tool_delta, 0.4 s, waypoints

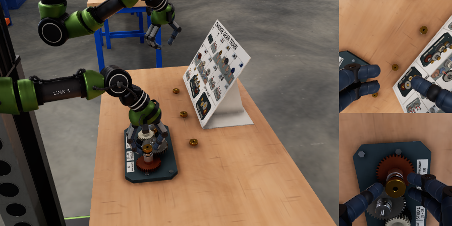R -78 613 786, 0 100 -1, -99 0 -16, 33, tips 0 -26 145, 12 25 147, -12 25 147. L -30 447 1156, 0 100 0, 80 0 61, 38, tips 0 28 130, 12 -27 130, -12 -27 131. Base. Camera 698, -1 53 85, 100 2 0

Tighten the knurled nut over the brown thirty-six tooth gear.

R500500500501500499493t500505500i500494500m500494500 L500500500500500500499t500500500i500500500m500500500 B500500500
